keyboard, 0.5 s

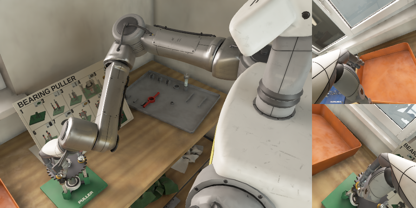R -300 701 526, 0 100 1, -89 0 45, 6, tips 16 34 134, 21 64 136, 7 48 68, -11 46 60. L -447 513 244, 0 100 0, 95 0 -32, 104, tips 9 10 133, 25 -112 135, 6 -113 135, -11 -113 131. Base. Camera 854, 0 63 78, 100 0 0

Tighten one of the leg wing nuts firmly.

R> r16 w1 z13 thumb -1 -12 -1 index -2 13 0 middle 0 -1 6 ring 0 -1 5
